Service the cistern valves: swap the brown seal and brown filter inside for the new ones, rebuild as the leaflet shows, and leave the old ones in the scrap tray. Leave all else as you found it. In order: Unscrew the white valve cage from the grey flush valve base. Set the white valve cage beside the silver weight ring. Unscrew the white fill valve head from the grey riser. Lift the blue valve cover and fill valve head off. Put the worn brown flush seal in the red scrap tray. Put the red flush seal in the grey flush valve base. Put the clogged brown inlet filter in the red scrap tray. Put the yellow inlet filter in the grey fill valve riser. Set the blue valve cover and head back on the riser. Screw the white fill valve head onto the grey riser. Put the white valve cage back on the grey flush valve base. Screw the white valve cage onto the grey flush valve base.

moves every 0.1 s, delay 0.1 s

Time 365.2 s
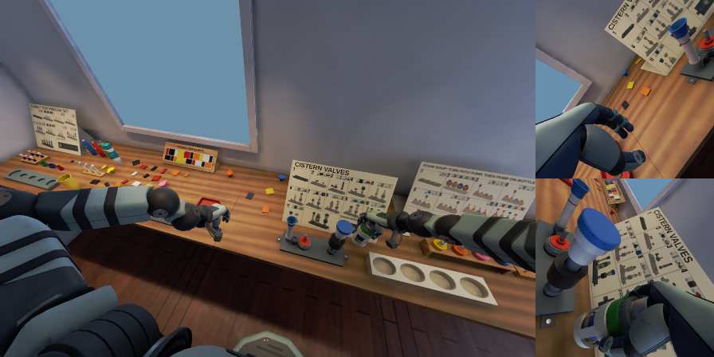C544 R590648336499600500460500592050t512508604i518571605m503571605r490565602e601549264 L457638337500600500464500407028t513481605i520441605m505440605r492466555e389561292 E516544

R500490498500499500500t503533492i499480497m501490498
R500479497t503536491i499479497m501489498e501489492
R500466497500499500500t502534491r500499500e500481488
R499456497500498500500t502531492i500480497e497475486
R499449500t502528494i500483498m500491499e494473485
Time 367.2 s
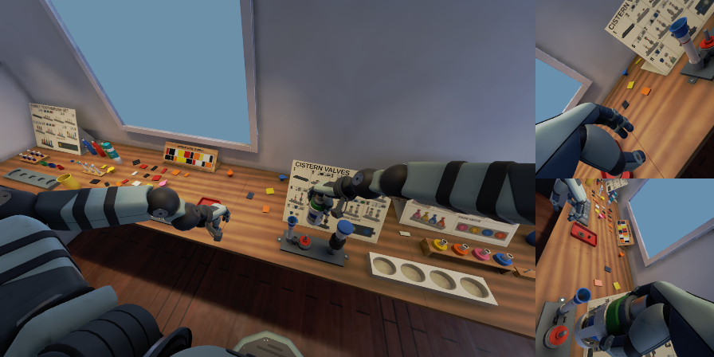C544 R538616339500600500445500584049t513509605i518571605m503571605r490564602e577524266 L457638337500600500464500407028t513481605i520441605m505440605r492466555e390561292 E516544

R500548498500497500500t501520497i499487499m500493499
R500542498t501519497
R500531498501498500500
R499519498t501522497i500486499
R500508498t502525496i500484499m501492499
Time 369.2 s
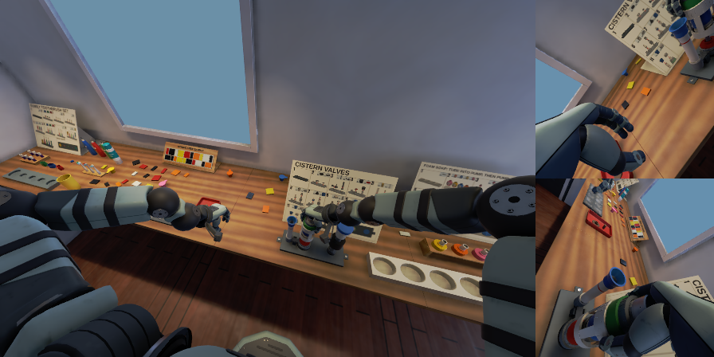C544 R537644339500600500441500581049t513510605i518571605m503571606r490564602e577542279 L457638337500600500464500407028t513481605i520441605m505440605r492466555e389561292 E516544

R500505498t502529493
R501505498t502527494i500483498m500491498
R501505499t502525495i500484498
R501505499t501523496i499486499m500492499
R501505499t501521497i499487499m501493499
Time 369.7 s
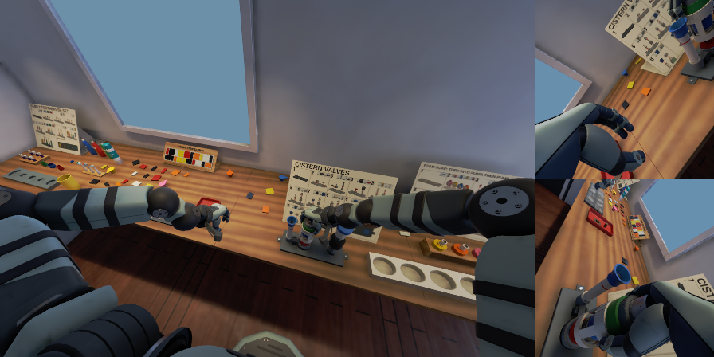C544 R537647339500600500441500581048t513510605i518571605m503570605r490564602e576544280 L457638337500600500464500407028t513481605i520441605m505440605r492466555e389561292 E516544

R501505499t501519497i499488499
R501504500i499487499m501493499r500498500
R501504499t501520497i499486499
R501505499t501524495i499484498m500492498r500497500
R501506499t501526495i500483498m500491498
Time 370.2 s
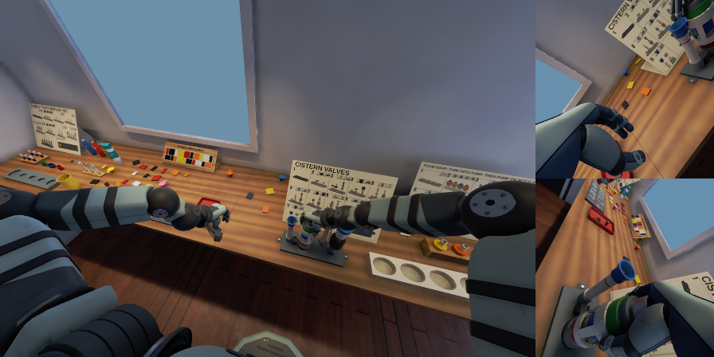C544 R537650339500600500441500581049t513509605i517571605m503571606r490564602e576547281 L457638337500600500464500407028t513481605i520441605m505440605r492466555e389561292 E516544

R500505499
R500505499r500499500
R501505498
R501505498
R501504499t501525495i499484498m501492499
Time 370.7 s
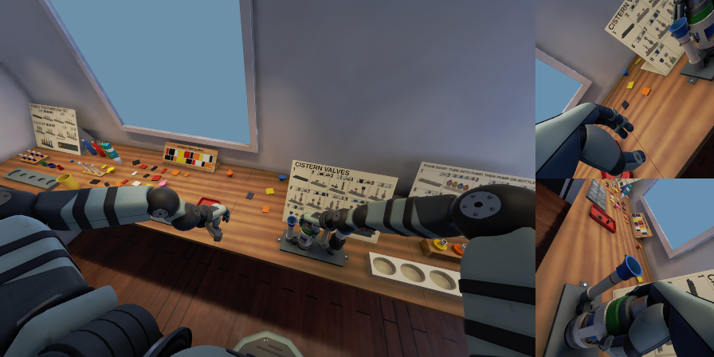C544 R537653339500600500441500581048t513509605i518571605m503570605r490563602e576549283 L457638337500600500464500407028t513481605i520441605m505440605r492466555e389561292 E516544

R500505499
R500505499
Rt501524495i499485498
R501499499500500500500m500493499
Rt500524496
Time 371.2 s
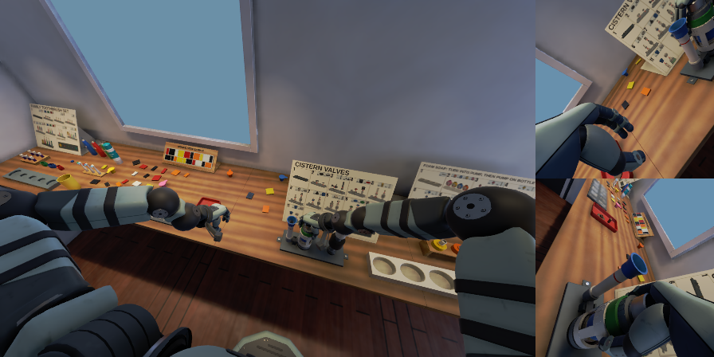C544 R537655339500600500441500581049t513509604i518570605m504570605r490563602e576551284 L457638337500600500464500407028t513481605i520441605m505440605r492466555e389561293 E516544

hold
hold
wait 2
R501500501t500522497i499487499m500494499
R501500501500505500500t500521497i499488499r500501500
R501500500500524500500
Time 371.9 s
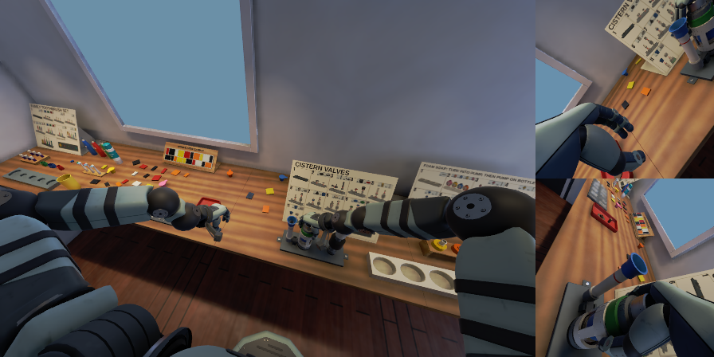C544 R537655339500600500442500581049t513508605i518570605m503569605r490563602e576551284 L457638337500600500464500407028t513481605i520441605m505440605r492466555e389561293 E516544

R502501500500545500500t501523496i499488499
R502500500500554499500t501524496i499487499r500499500
R501500500500556499500t501525496i499486499r500498500
R501500500501557499500t501526495i499486498m501494499
R502499500501558499500r500500499
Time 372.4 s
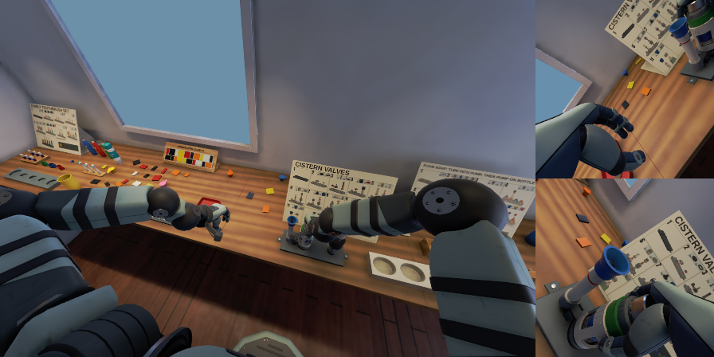C544 R537655339500600499520501598049t512508605i518570605m503569605r490563602e565550287 L457638337500600500464500407028t513481605i520441605m505440605r492466555e390561293 E516544

R502499500501558500500r500501500
R502500500500557500500t502521497i499489499m500495499
R502500500500545499500t501508500i500496500m500498500
R502499499500530499500t501500500i500501500m500501500r500499500
R502499499501515500500i500501500r500499500
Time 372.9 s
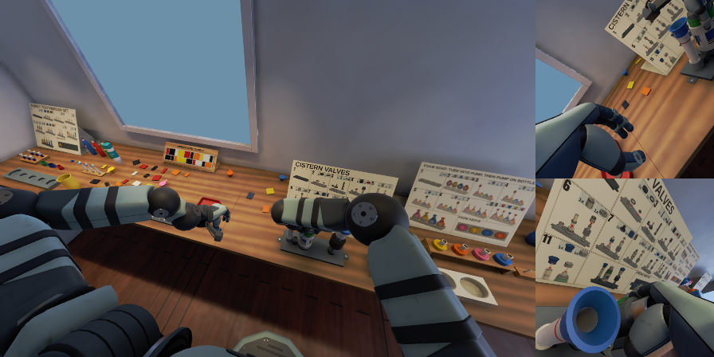C544 R537655339500600500590500544050t510507604i518569605m503570605r489564602e544563291 L458638337500600500464500407028t513481605i520441605m505440605r492466555e390561293 E516544

R501500499t502500500i500502500m500501500r500501500
R501500499500501500500i500502500m500502500r500502500
R501500499500498500500t502499500i500503500m500503500r500504500
R501500499500479500500t503495500i500506500m500506500r500508500
R501499499500457500500t503494500i500506500m500506500r500512500e535477499
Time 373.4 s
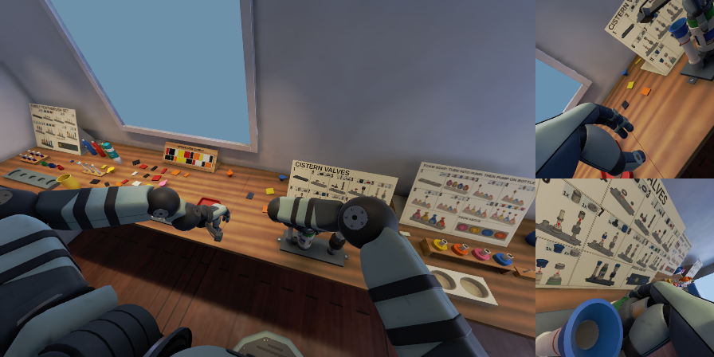C544 R537656340500600500591500541056t511504604i518573605m503572605r489566602e541565291 L457638337500600500464500407028t513481605i520441605m505440605r492466555e390561293 E516544

R502499498500445500500t502496500r500511500
R501499497500443500500t500499500
R500499497500444500500t500501500
R500499498500445501500t499502500
R500499499500445501500
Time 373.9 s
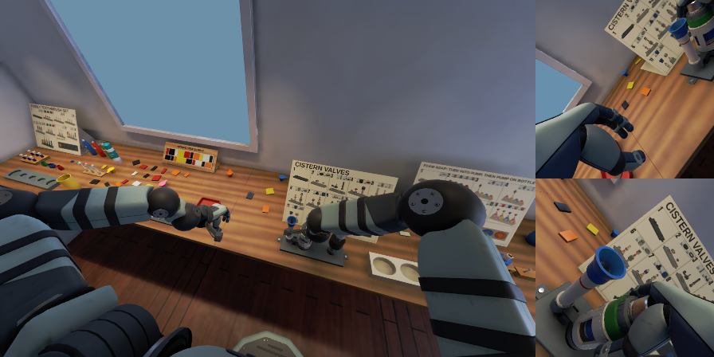C544 R537656339501600500518500598065t513500604i518578605m503578605r489578602e560552288 L457638337500600500464500407028t513481605i520441605m505440605r492466555e389561293 E516544

R500499500500445501500t500502500i500499500m500499500r500499500
R501498500501454501500t500505500i500496500m500496500r500496500
R501498499501468501500t500506500i500492500m500492500r500492500
R500500498500483501500t500506500i500495500m500495500r500495500
Rt500506500i500495500m500495500r500495500
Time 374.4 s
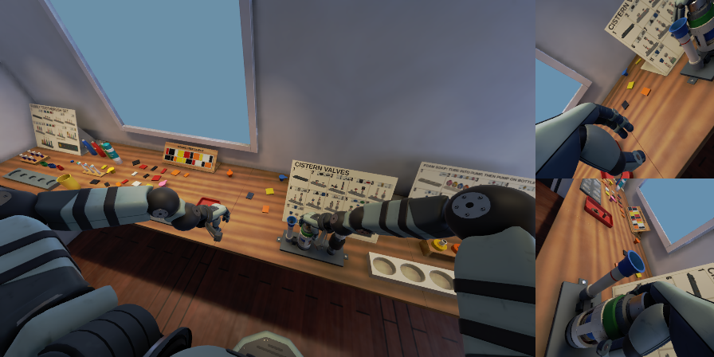C544 R537655339500600500444500583055t513505604i518572605m503572605r489573602e575551284 L457638337500600500464500407028t513481605i520441605m505440605r492466555e389561292 E516544

Rt500504500i500498500m500499500r500494500
R500500499t501522498i499488499m500495499r500495500
R501500499500517500500t503538491i499478497m500490498
R501500499500539500500t504546485i499473495m500487497
R500500500500553500500t505543486i499474495e476500508
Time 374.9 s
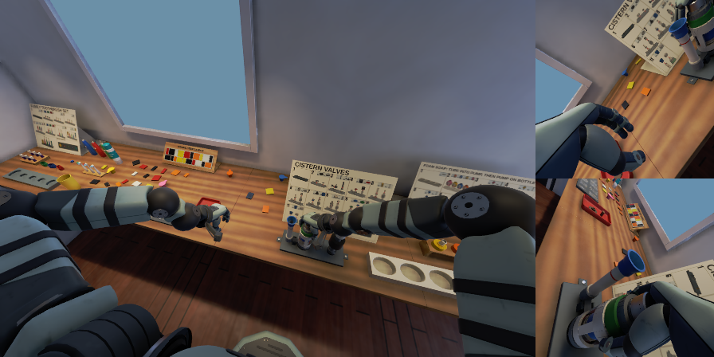C544 R537656339500600500456500590048t512509604i518571605m503569605r490567602e574551284 L457638337500600500464500407028t513481605i520441605m505440605r492466555e389561293 E516544

R500500501500556500500t505541486i499473494m500487497r500497500
R500500501501556500500t504534491i499478496m500489498
R500500501501557499500t504527495i500483498m501492499
R501500501500558499500t504520497i500487499m501494499
R501500502501559499500t504515499i500491500m501496500
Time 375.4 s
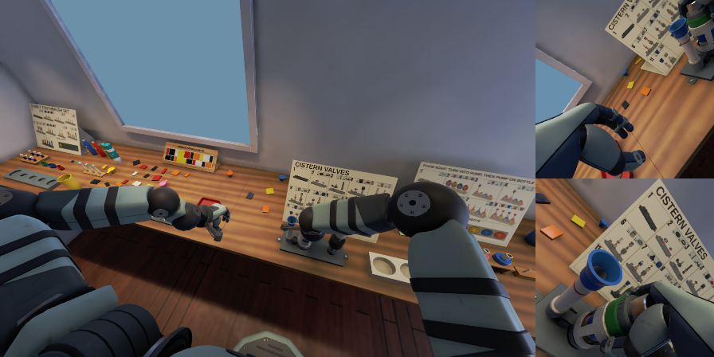C544 R537656339500600499552501585048t510508604i518570605m503569605r490564602e558554290 L457638337500600500464500407028t513481605i520441605m505440605r492466555e389561293 E516544

R501500501501550499500t502508500i499496500m500498500
R500499500501534500500t501502500i500501500m499500500
R500499500500519500500t502501500i500502500m499501500r500501500
R501499500500508500500m500501500r500502500
R501499499t502501500i500502500m500501500
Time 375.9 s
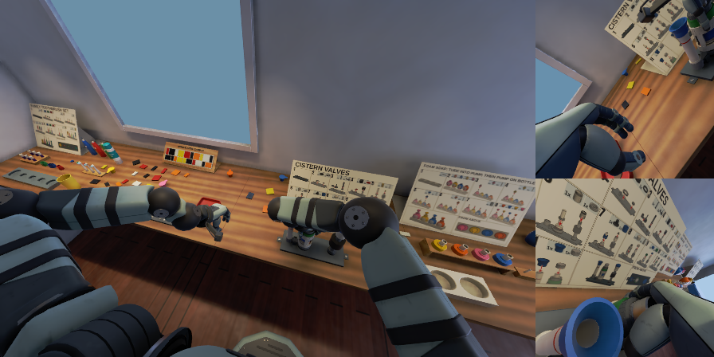C544 R537656339500600499593500537052t509505604i518571605m502570605r490564602e541566291 L457638337500600500464500407028t513481605i520441605m505440605r492466555e390561293 E516544

Rt502500500i500502500m500502500r500503500
R501499499501486500500t502497500i500505500m500505500r500506500
R501499499500465500500t503493500i500508500m501508500r500511500
R502499498500450500500t503493500i500507500m501508500r500511500
R501499497500444500500t502497500i500504500m501504500r500507500
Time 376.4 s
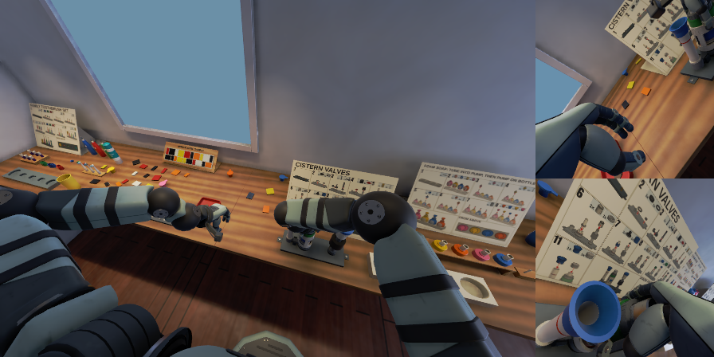C544 R537656340500600500576500565063t511501604i518578606m503576605r489573602e546562291 L458638337500600500464500407028t513481605i520441605m505440605r492466555e390561292 E516544

R501499497500443501500t501501500i499500500
R500499498500444501500i500498500m500499500e550484488
R500499499500445501500
R501499499500445501500
R501498499501450501500t500504500i500499500m500497500r500498500
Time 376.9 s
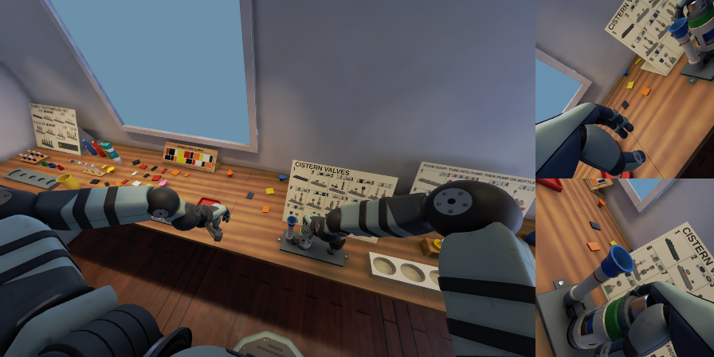C544 R537656339501600499486501599065t513500604i518578605m503578605r489578602e568550286 L457638337500600500464500407028t513481605i520441605m505440605r492466555e389561293 E516544

R500498499501463501500t500507500i500495500m500494500r500494500
R500499499500478501500i500492500m500491500r500491500
R500500499500490500500t500506500i500491500m500495500r500495500
R501500499t500501500i500496500m500495500r500495500
Rt500505501m500499500r500496500
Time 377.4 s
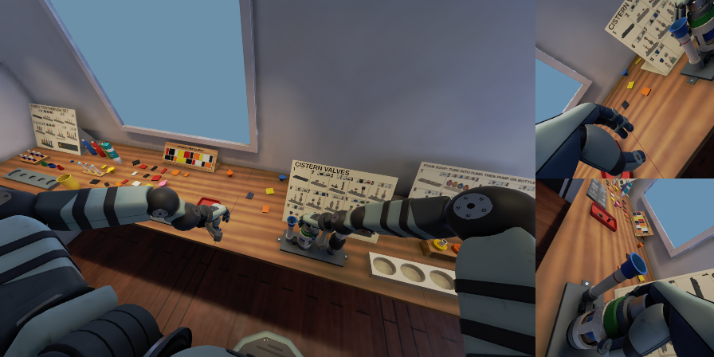C544 R536655339500600500442500581052t513506604i518571606m503571605r489570602e576551284 L457638337500600500464500407028t513481605i520441605m505440605r492466555e389561292 E516544

R502500499500509501500t501524497i500489499m500494499r500496500
R502500499500530500500t503541490i499479497m500490498
R501500499500548500500t504547484i499474495m500486497
R501500500500555500500t503543486i499475495e469504511
R501500501500556500500t503539488r500497500
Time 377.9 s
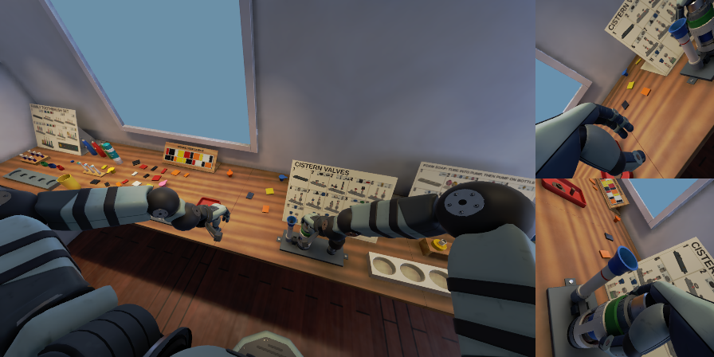C544 R537655339500600500486500599048t513510605i519570605m503570605r489566602e571550285 L457638337500600500464500407028t513481605i520441605m505440605r492466555e389561293 E516544

R501500501500557499500t502533491i498480497m501488498
R501500501500558499500t502526495i498485498m501491499
R502499501501558499500t503519497i498489499m501493499
R502499500501554499500t502512499i499494499m500496499
R502500499500540500500t501504500i500499500m500499500
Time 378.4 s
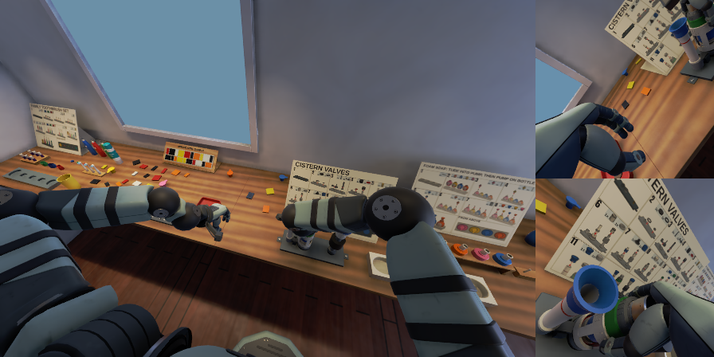C544 R537655339500600500577500564049t511507604i518569605m503569605r490563602e550559291 L457638337500600500464500407028t513481605i520441605m505440605r492466555e390561293 E516544

R501500499500525500500t501502500i501501500m500501500r500501500
R501499499500512500500t501501500i501501500m500501500r500502500e485507499
Rt502501500i500502500m500502500
R500500499t502501500i500502500r500502500
Rt502498500i500504500m500504500r500504500
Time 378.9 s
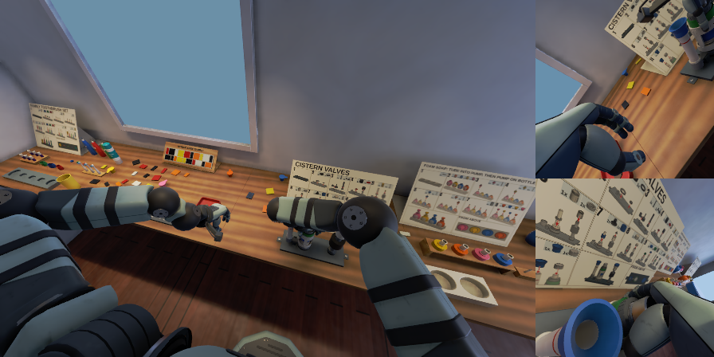C544 R537655339500600500593500537053t510505604i519571605m503571605r489565602e540565291 L457638337500600500464500407028t513481605i520441605m505440605r492466555e390560293 E516544

Rt502494500i500507500m500507500r500510500
Rt502492500i499508500m500508500r500512500
R501499498500496500500t501496500m500505500
R501499498500477500500t501500500i499501500m500501500
R502499498500456500500t500502500m500499500e536476499
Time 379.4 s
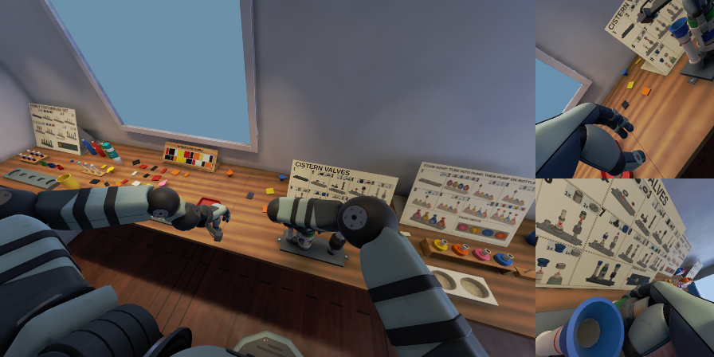C544 R537655339500600500591500542068t513499604i518580605m503579605r489577602e540565291 L457638337500600500464500407028t513481605i520441605m505440605r492466555e390561292 E516544

R502499498500445500500i500498500
R501499498500443501500
R500499498500444501500
R500499499500444501500
R500499500500445501500
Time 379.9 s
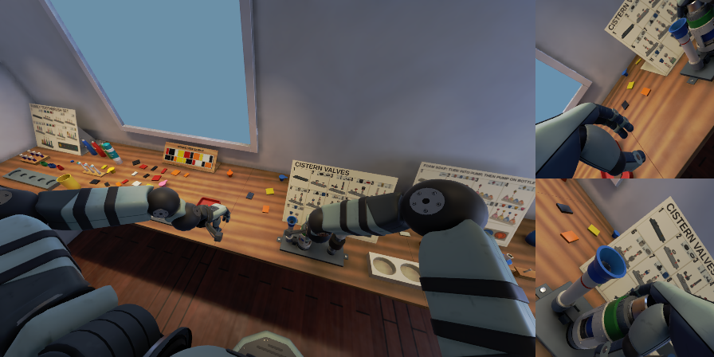C544 R537656339500600500516500599065t513500604i518578605m503578605r489578602e561552288 L457638337500600500464500407028t513481605i520441605m505440605r492466555e389561293 E516544

R501498500500446501500t500503500i500499500m500499500
R501498500501456501500t500506500i500496500m500496500r500496500
R501498500501469501500t500506500i500492500m500492500r500493500
R501500499500484500500t500506500i500495500r500490500
Rt500502500i500495500m500495500r500495500
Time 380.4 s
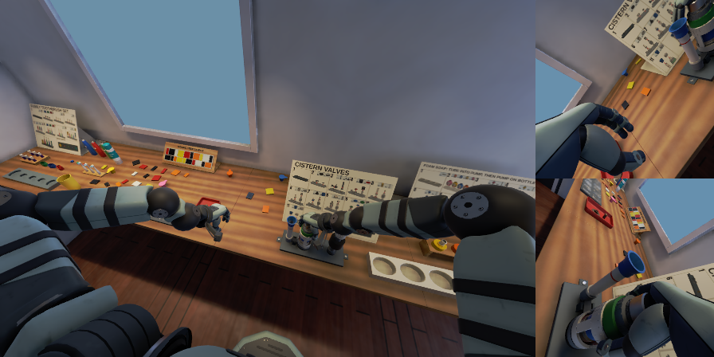C544 R537655340500600500444500583055t513505604i518572605m503573605r489573602e574551284 L457638337500600500464500407028t513481605i520441605m505440605r492466555e389561292 E516544

Rt500504500i500498500m500499500r500495500
R501499499500501501500t501522498i500488499m500495499
R501500499500519501500t503539491i499479497m501490498
R500500499500541500500t504545485i499474495m501487497
R499500499500553499500t504541486i499475495m500489497
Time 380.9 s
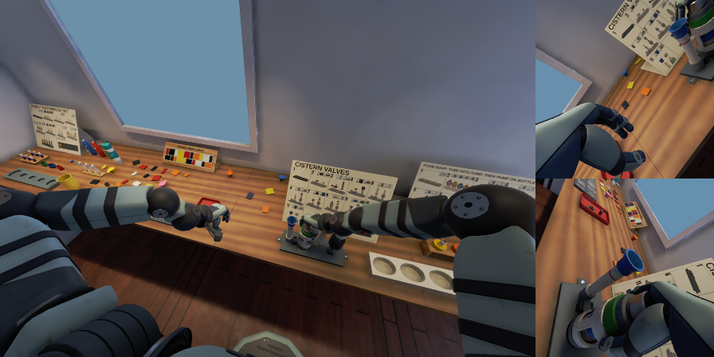C544 R537656339500600499458501591048t513509604i518570605m503569605r489567602e574551284 L457638337500600500464500407028t513481605i520441605m505440605r492466555e389561293 E516544

R499500500501556499500t504539488m500488498r500497500
R499500501501556500500t504532492i499480497m500490498
R499499502501557500500t504525495i499484498m501492499
R500499502501559500500t505519497i499489499m500495499
R501500502501559499500t503515498m500495499r500498500
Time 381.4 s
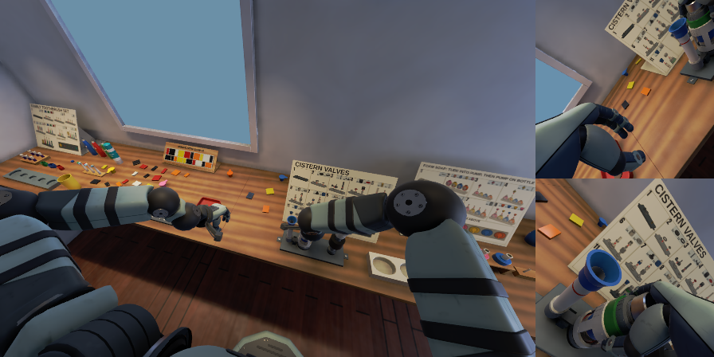C544 R537656339499600499554501584045t510510604i518568605m503568605r489564602e556554290 L457638337500600500464500407028t513481605i520441605m505440605r492466555e389561293 E516544

R501499501501548499500t501507500i500497500m500499500r500499500
R501499500501533499500t500501500i501502500m500501500r500501500
R501499500500518500500t501500500i500503500m500502500r500502500
Rt503500500m500502500r500503500
Rt503500500i500502500m500502500r500503500
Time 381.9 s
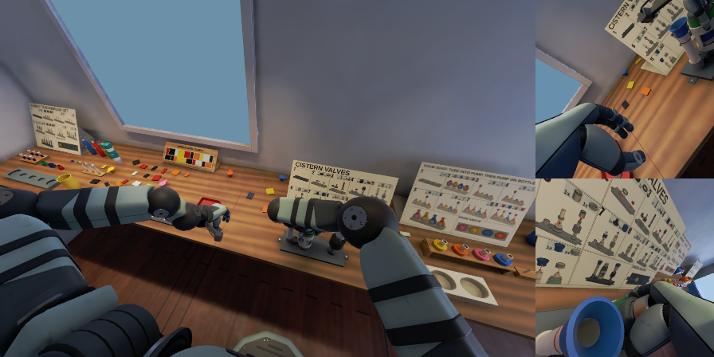C544 R537656339500600500593500537048t508508604i518569605m503568605r489564602e540565291 L458638337500600500464500407028t513481605i520441605m505440605r492466555e390561293 E516544

Rt503500500i500503500m500502500r500503500
R501499500500484500500t503496500i500506500m500505500r500507500
R501499500500461500500t505493500i500508500m500508500r500510500
R501498499500447500500t505492500i500508500m500509500r500510500e541470496
R501498497500443501500t503495500i500504500m501506500
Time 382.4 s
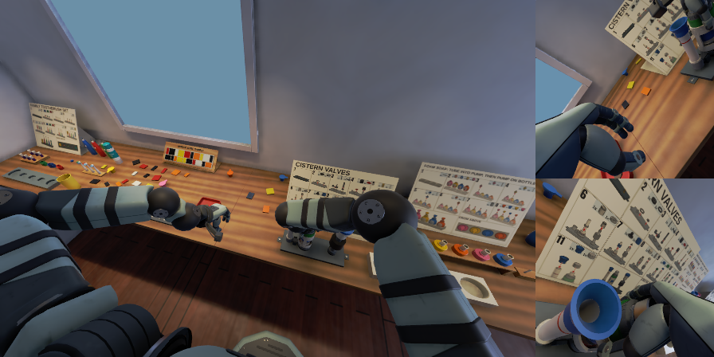C544 R537656340500600499574500567062t512502604i518576605m503575605r489574603e546561291 L458638337500600500464500407028t513481605i520441605m505440605r492466555e390561292 E516544

R501499497500443501500t500500501m501502500
R500499498501444501500i500499500m500499500
R500500499501445501500t499503500
R500499499500445501500i500499500
R501498499500452500500t500499500i500497500m500497500r500498500
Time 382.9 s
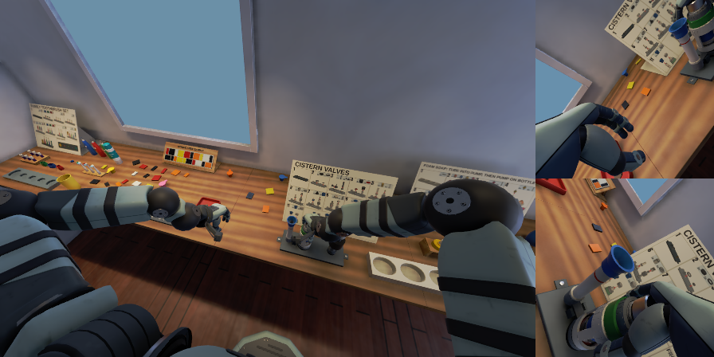C544 R537656340500600500482501598065t513501605i518578605m503578605r489578603e568550286 L457638337500600500464500407028t513481605i520441605m505440605r492466555e389561293 E516544

R501498499501465501500i500494500m500493500r500494500
R501499499501480501500i500491500m500490500r500491500
Rt500499500i500495500m500495500r500496500
Ri500495500m500495500r500496500
R500500498t500505500i500498500m500499500r500495500
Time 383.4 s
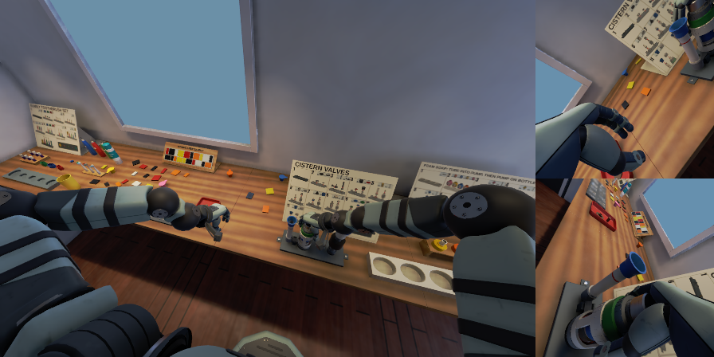C544 R537655340500600501442500582059t513499605i518571605m503570605r489571603e574551284 L457638337500600500464500407028t513481605i520441605m505440605r492466555e389561292 E516544

R500500498499512500500t500521500i499490499m500496499
R501500498499534500500t502537495i499481497m500492498e490498503
R501500498500551500500t503544489i499475494m501488497
R500499498501555500500i499475494
R500499499500555499500t505543485i499470492m501483496r500497500
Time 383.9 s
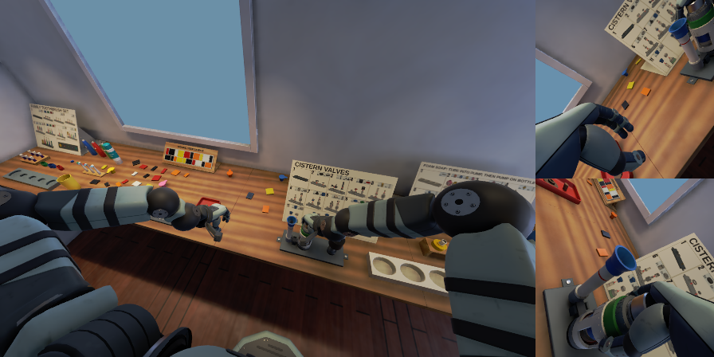C544 R537656339499600500491500600048t512508605i518569605m503568604r489566603e570550285 L457638337500600500464500407028t513481605i520441605m505440605r492466555e389561293 E516544

R500499500500557499500t506542486r500495500
R500499500501558499500t506538489i499474494m500485497
R500499500501558500500t505531493i500479496m500489498
R500499499500551500500t503518498i500489499m500494499
R500499499500537500500t500502500i500499500m501500500r500502500
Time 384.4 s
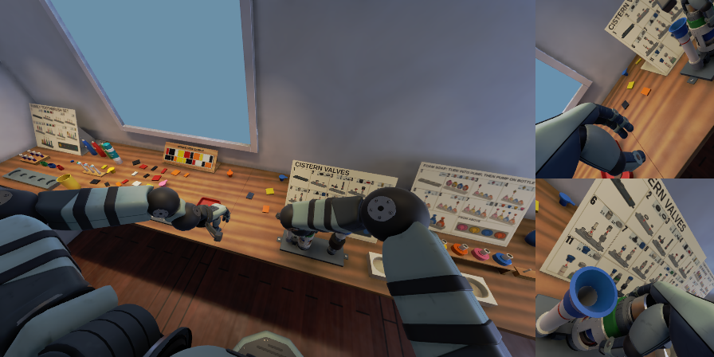C544 R537656339500600500579500561048t511507605i518568605m503567605r489561603e548559291 L457638337500600500464500407028t513481605i520441605m505440605r492466555e389561293 E516544

R500499499500522500500t501500500i499501500m501501500
R500499499500510500500t501500500r500503500
Ri500501500m500501500r500503500
Rt502500500i500501500
R500499499500489500500t502497500i500505500m500504500r500505500
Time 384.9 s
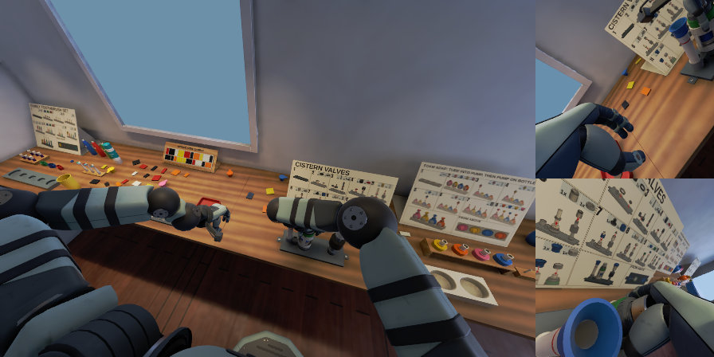C544 R537656339500600500593500536052t510505604i518570605m503569605r489565603e540565291 L457638337500600500464500407028t513481605i520441605m505440605r492466555e390561293 E516544

R501500500500467500500t502494500i500509500m500509500r500511500
R502500499500450500500m500510500r500512500
R502499497499444501500t501498500i500503500m500505500e545472494
R501499497499443501500
R501499499500444501500m500499500
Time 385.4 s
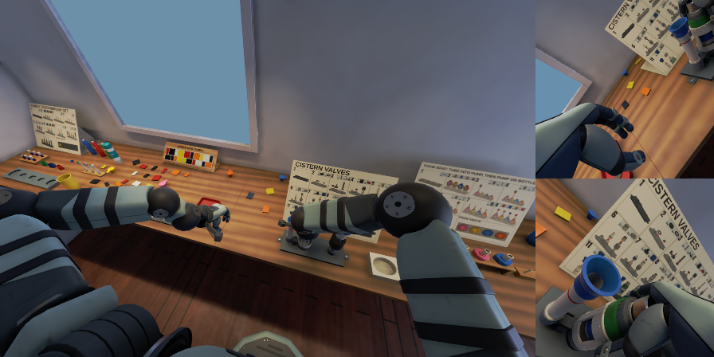C544 R537656339500600499546501589066t512500604i518578605m503579605r489577603e553555290 L458638337500600500464500407028t513481605i520441605m505440605r492466555e390560293 E516544

R501499499501445501500t500501500
R500499499500445501500
R501498499500449501500t500503500i500498500m500498500r500499500
R501497500501461501500t500506500i500495500m500494500r500495500
R501498499501476501500t500509500i500491500m500491500r500492500
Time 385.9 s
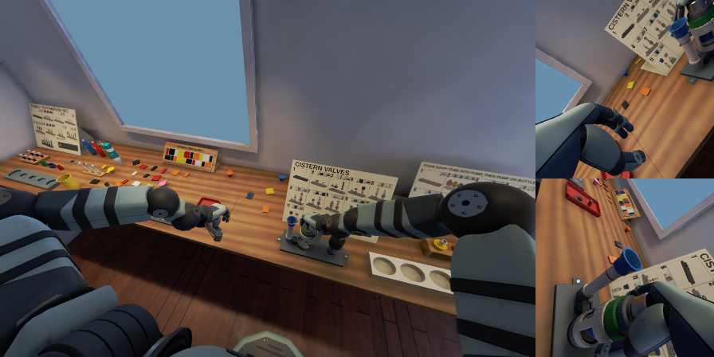C544 R537655339500600500455501589063t513502604i518577605m503577605r489577603e573550284 L457638337500600500464500407028t513481605i520441605m505440605r492466555e389561292 E516544

R500500499500489500500t500505500i500496500m500495500r500491500
Rt500504500i500496500m500495500r500496500
Rt500511500i500494500r500496500
Rt502529495i500484499m500493499
Rt504544486i499475495m501488497
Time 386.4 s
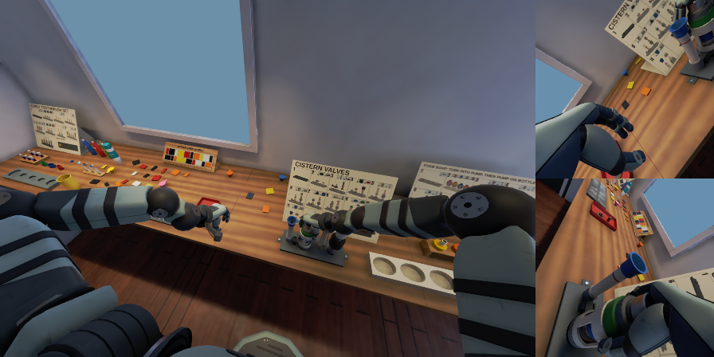C544 R537655339500600500442500582051t513507605i518571605m503570605r489568603e575550284 L457638337500600500464500407028t513481605i520441605m505440605r492466555e389561292 E516544

Rt504545484i499474495m501487497
R500499500500507500500i499472493m501485496r500498499
R500500500500528500500t503539487i499475495m501486497r500497499e494499502
R500500500500547500500t502533491i499479497m501489498
R500500500501555500500t502525495i499484498m500492499
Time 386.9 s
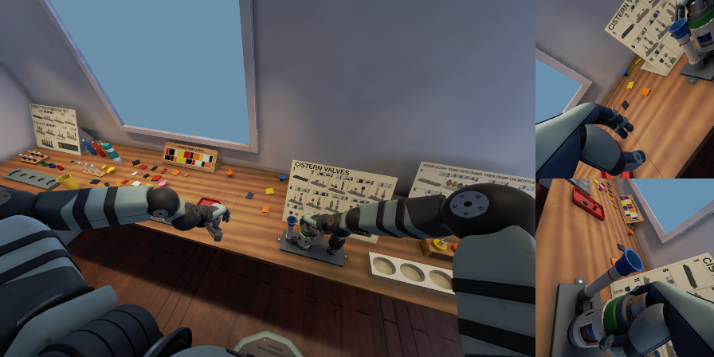C544 R537656339500600499465501594048t512510605i518571605m503569605r489565602e574550284 L457638337500600500464500407028t513481605i520441605m505440605r492466555e389561293 E516544

R500500500501556499500t501517498i499489499m500494499
R500500501500557499500t502512499i499492500m500496500
R501499501500558500500t502510500i499494500m501497500
R501499501501558499500t503509500i499496500
R501499500501555499500t503508500m500498500
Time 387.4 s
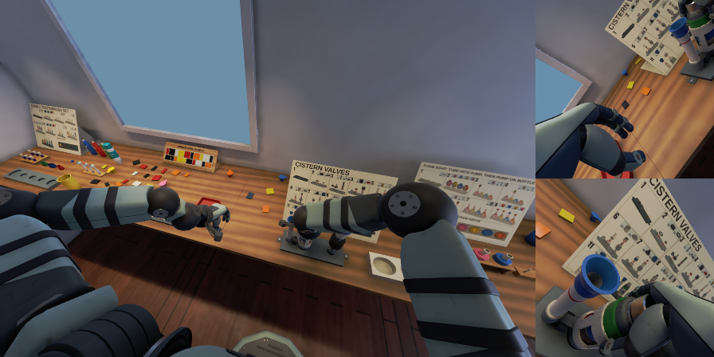C544 R537655340499600499561501579050t510506605i518570606m503569605r489564602e555555290 L457638337500600500464500407028t513481605i520441605m505440605r492466555e390561293 E516544

R500499499501542499500t501504500i500499500m499500500
R500499499501527500500t501501500i500501500m500501500
R501500499500513500500t501500500i500501500m500501500r500501500
R501500498t501500500i500501500m500501500r500502500
R501499498t501499500i500502500m500501500
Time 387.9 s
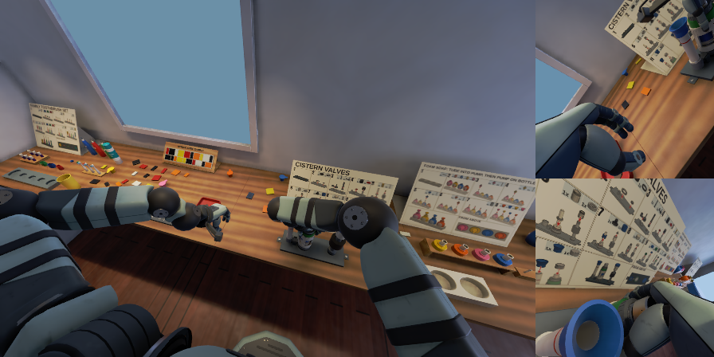C544 R537656339500600500593501537053t510505604i518571605m503570605r489564602e541565291 L457638337500600500464500407028t513481605i520441605m505440605r492466555e390561292 E516544

R501498498501495500500t501497500i500504500m500504500r500504500
R501499499501475500500t502493500i500507500m500507500r500510500
R501499499500454500500t502495500i500505500r500511500
R501500498500444500500t501498500m501504500r500509500
R501499498500443500500t501501500e546476492
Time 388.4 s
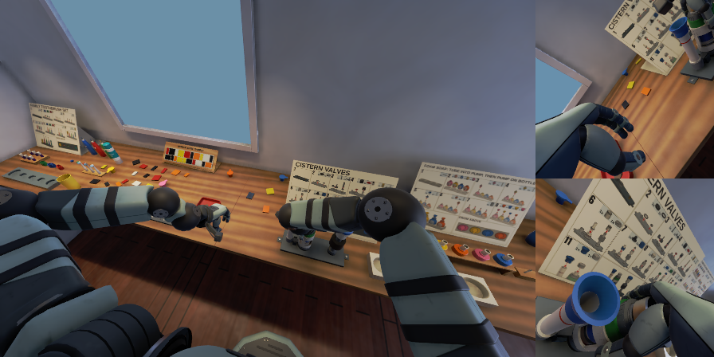C544 R537656339500600500568500573065t512500604i518577606m503577605r489575602e548559291 L458638337500600500464500407028t513481605i520441605m505440605r492466555e390561292 E516544

R501499498500444500500
R501499499500445501500
R501499499500445501500
R501499499501446501500t500502500m500499500r500498500
R501498500501457501500t500505500i500496500m500495500r500494500
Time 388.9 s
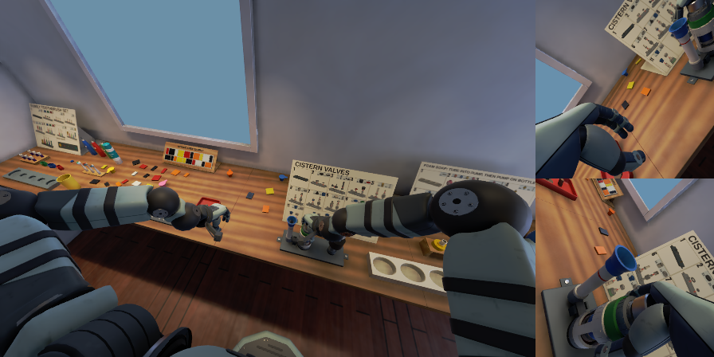C544 R537656339501600499475501597064t512501604i518577606m504578605r489578602e569550285 L457638337500600500464500407028t513481605i520441605m505440605r492466555e389561292 E516544

R501498500501472501500t500509500i500493500m500492500
R501499499500486501500t500505500i500490500m500495500r500494500
Rt500501500i500496500m500495500r500495500
R501500499500499500500t500501500i500501500m500499500r500495500
R501500499500502500500t501517499i500493499m500496499r500496500
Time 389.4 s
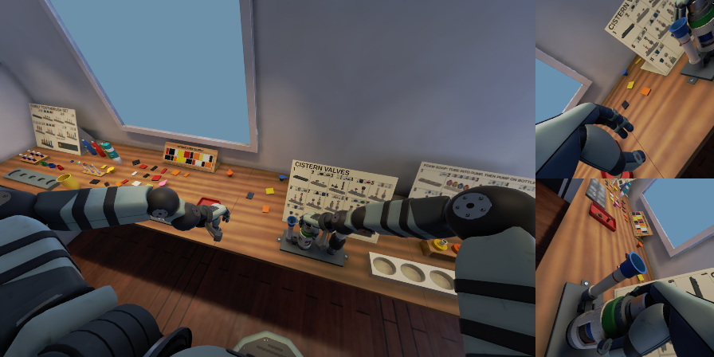C544 R537655339500600500442500582053t513505604i518571606m504570606r489570602e575551284 L457638337500600500464500407028t513481605i520441605m505440605r492466555e389561292 E516544

R501500499500521500500t502535493i499482498m500491498
R501500499500543500500t504547485i499474495m500486497
R501500499500554500500t504544485m500487497e473500509
R500500500500556500500t504541486i499474494m500485497r500498500
R500499501500556499500t504535490i499478496m501487497r500497500
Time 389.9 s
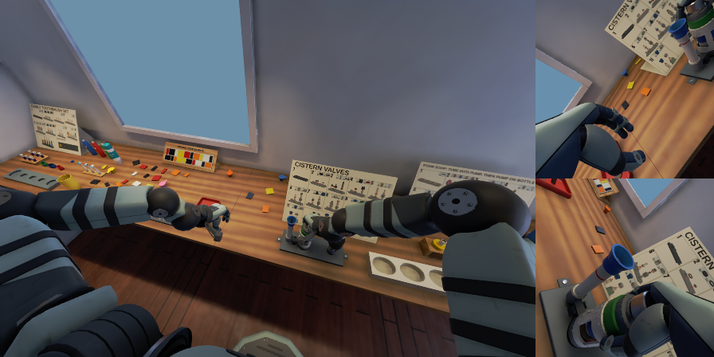C544 R537656339499600499498501600048t512510605i518571605m503569605r489567602e569550286 L457638337500600500464500407028t513481605i520441605m505440605r492466555e389561293 E516544

R500499501501557499500t503528494i499482498m501490499
R500499501501559499500t503521497i500487499m501494499
R500499501501558500500t503515499i500492500m500496500
R501499501501547500500t502507500i500497500m500498500
R501499500500531500500t502501500i500501500m500500499r500501500
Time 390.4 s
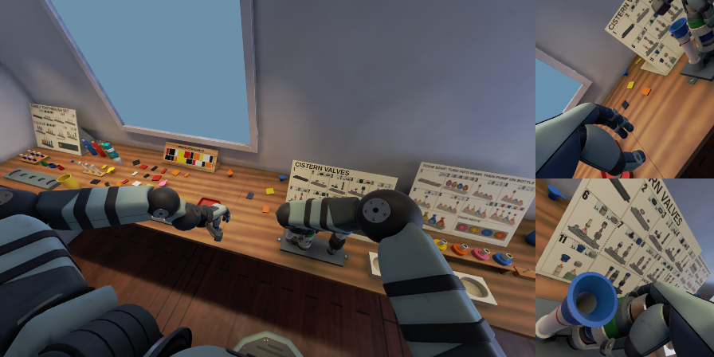C544 R537656339500600500584500555050t509507604i518569605m503569605r489564602e547560292 L457638337500600500464500407028t513481605i520441605m505440605r492466555e390561293 E516544

R501499499500516500500t502501500m500501500
Rt502501500i500502500r500502500
R500499499501502500500t502501500m500501500r500502500
R500499499500499500500t503500500i500503500m500502500r500503500
R501499500500481500500t503496500i500506500m500506500r500508500
